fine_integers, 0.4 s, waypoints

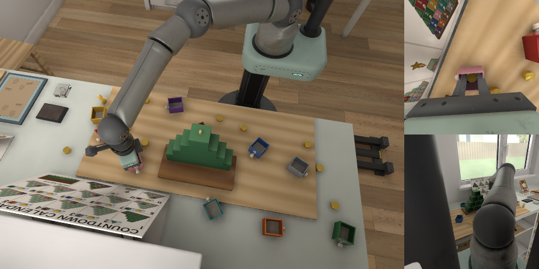R 603 -415 34, 0 0 -100, -84 -55 0, 24. Base. Camera 858 -149 819, -45 -7 -89, -18 98 2
60282,-41469,3381,-27638,14893,27,2411,0,0,0

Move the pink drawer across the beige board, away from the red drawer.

60157,-41402,3681,-27735,14711,28,3836,2,-12,0
